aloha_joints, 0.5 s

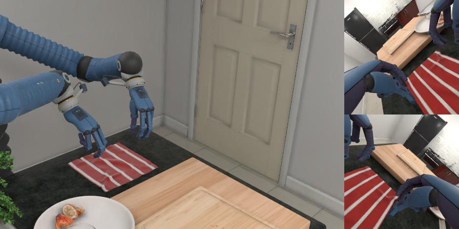R joints 99 52 -111 134 49 -91 127, 567 -217 1021, 8 10 -99, 78 -63 0, 38, tips 15 15 144, 24 68 142, 6 68 142, -9 32 71. L joints 57 21 -56 101 59 -76 15, 697 -88 1020, -10 -7 -99, -62 78 0, 38, tips 15 -14 144, 24 -68 142, 7 -68 142, -8 -32 70. Torso joints 470. Camera 818 -1485 1777, 0 90 -44, 100 2 3
[1.000, 0.366, -0.976, 1.757, 1.028, -1.327, 0.261, 0.33, 0.015, -0.014, 0.144, 0.024, -0.068, 0.142, 0.007, -0.068, 0.142, -0.008, -0.032, 0.070, 1.733, 0.915, -1.942, 2.342, 0.858, -1.594, 2.213, 0.33, 0.015, 0.015, 0.144, 0.024, 0.068, 0.142, 0.006, 0.068, 0.142, -0.009, 0.032, 0.071, 0.470]

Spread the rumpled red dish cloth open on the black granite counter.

[0.923, 0.391, -1.002, 1.764, 0.977, -1.263, 0.242, 0.33, 0.015, -0.014, 0.144, 0.024, -0.068, 0.142, 0.007, -0.068, 0.142, -0.008, -0.031, 0.071, 1.645, 0.868, -1.994, 2.316, 0.754, -1.574, 2.284, 0.32, 0.015, 0.015, 0.144, 0.024, 0.068, 0.142, 0.006, 0.068, 0.142, -0.009, 0.031, 0.071, 0.471]
